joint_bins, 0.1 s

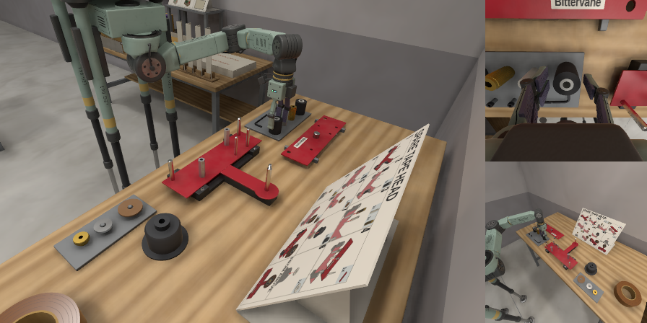R joints -81 98 79 102 79 99 147, 656 241 55, 0 0 -100, 18 -98 0, 62. Torso joints 582. Base. Camera 1178 -444 522, -56 56 -61, 68 73 5

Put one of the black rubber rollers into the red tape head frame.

128 128 128 128 128 128 128 64 128 128 128 128
